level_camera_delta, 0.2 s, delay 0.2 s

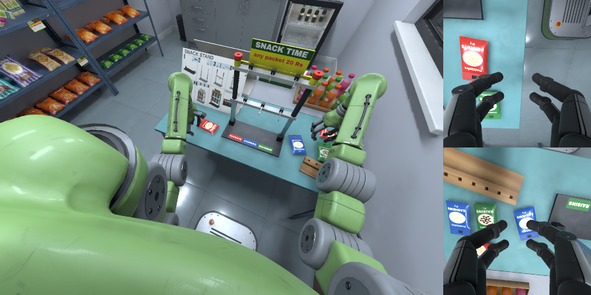R 449 550 389, -1 100 0, -97 -1 23, 30, tips 19 -23 147, 18 23 146, -18 23 146, -18 -22 147. L -150 592 469, 0 100 0, -40 0 -92, 45, tips 18 31 146, 18 -30 146, -18 -30 146, -18 30 146. Base. Camera 716, 0 86 51, 100 0 0

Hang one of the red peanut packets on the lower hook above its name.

R500514499500500500501t500500500i500500500r500500500 L500500500500500500499t500500500i500500500m500500500r500499500 B500500500
